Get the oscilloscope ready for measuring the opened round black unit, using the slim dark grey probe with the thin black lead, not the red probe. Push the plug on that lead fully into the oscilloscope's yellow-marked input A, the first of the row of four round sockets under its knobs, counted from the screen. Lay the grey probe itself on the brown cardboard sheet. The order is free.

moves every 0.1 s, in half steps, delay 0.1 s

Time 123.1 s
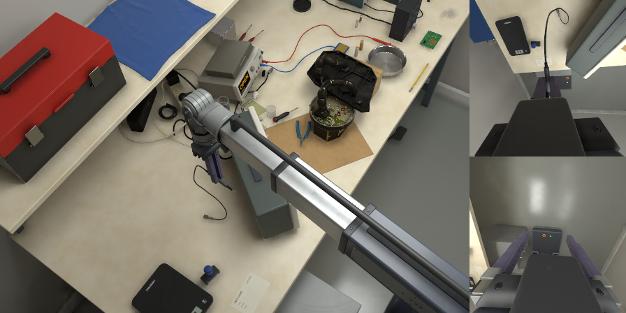C558 R699794405500600500581500442080e692732381 L463792413505595470566520573009e478732414

L470448513462530540500
L470438513462528540500
L473426510462528542500
L477416506462524542500
L484408500462522542500
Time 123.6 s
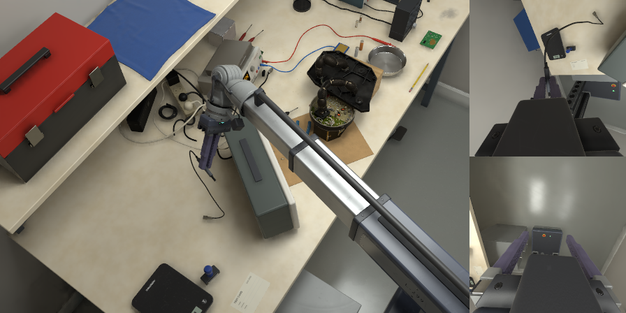C558 R699794405500600500581500442080e692732381 L455780416465576446566561543009e492732430

L487400496462520540500
L491392493462520540500
R502498500 L493386493460518543500
L495380497462514542500
L500376498462512542500
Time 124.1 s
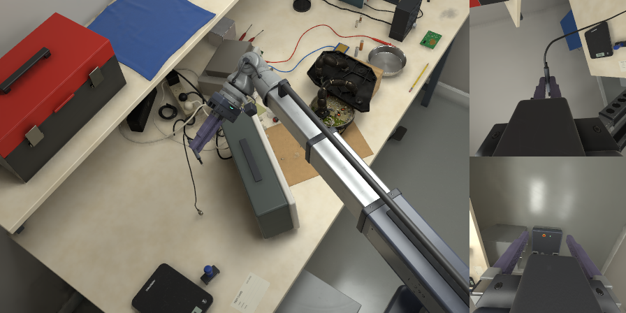C558 R699794405500600500581500442080e692732381 L452757416435541436545589510009e506732435

L502374500460508543500
R502498498 L504370499460506543500
L504368501460504543500
L509368503460502543500
L517372507460498543500
